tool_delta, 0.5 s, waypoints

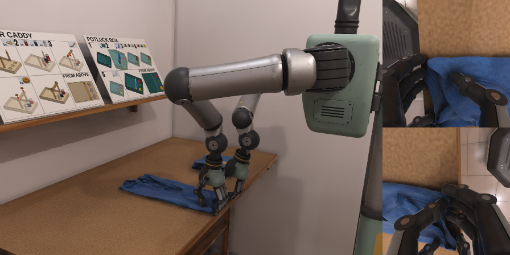R 154 539 1239, -29 95 8, 83 29 -47, 0, tips 0 -6 142, 23 3 144, 0 12 147, -23 4 144. L 78 542 1146, -8 100 4, -88 -9 48, 36, tips 0 15 142, 23 -39 148, 0 -39 148, -23 -39 148. Base. Camera 1363, 1 22 97, 100 -4 0

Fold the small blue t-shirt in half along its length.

R500499501500500500499t500506497i500500500m500492497r500499500 L501507500496500499482t500500499i500521497m500521496r500520496 B500500500
